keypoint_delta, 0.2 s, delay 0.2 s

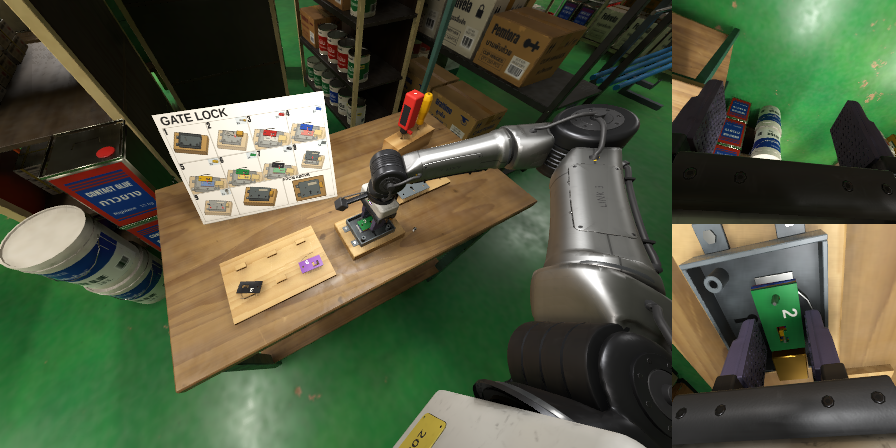R 103 523 344, -5 100 -3, -45 0 89, 37. L -328 138 -487, 0 100 0, -77 0 -64, 94. Base. Head -39 58. Camera 582, 0 85 53, 100 0 0

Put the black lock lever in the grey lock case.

R486470493504501500506501501 B500500500
